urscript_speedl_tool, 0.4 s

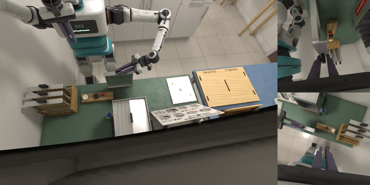R -306 556 521, 6 100 -7, -95 3 -32, 12. L -75 804 492, -85 50 -14, 16 0 -99, 21. Base. Camera 1056, 7 92 39, 100 -8 0

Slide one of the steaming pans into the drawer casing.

speedl(in_tool([0.000, 0.000, 0.000, 0.00, 0.00, 0.00]), a=5) # right
rq_move(231) # right
speedl(in_tool([0.000, -0.002, 0.000, 0.00, 0.00, 0.00]), a=5) # left
rq_move(255) # left
set_base([0.000, 0.000, 0.000])
